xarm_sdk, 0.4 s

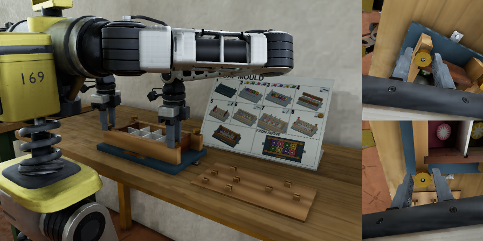R 295 -148 930, 0 0 -100, 98 20 0, 34. L 292 144 929, 0 0 -100, 98 22 0, 34. Base. Camera -335 -616 1233, 78 55 -29, 57 -82 0
right.set_servo_cartesian([294.8, -148.4, 929.6, -179.9, -0.1, 101.5])
right.set_gripper_position(262)
left.set_servo_cartesian([292.4, 143.5, 929.5, -179.9, 0.0, 102.7])
left.set_gripper_position(262)
base.move(0.0, 0.0, 0.0)

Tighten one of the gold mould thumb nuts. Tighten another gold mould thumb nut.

right.set_servo_cartesian([295.1, -148.2, 930.2, -179.9, -0.1, 157.2])
left.set_servo_cartesian([291.8, 144.1, 929.6, -179.9, 0.0, 158.2])
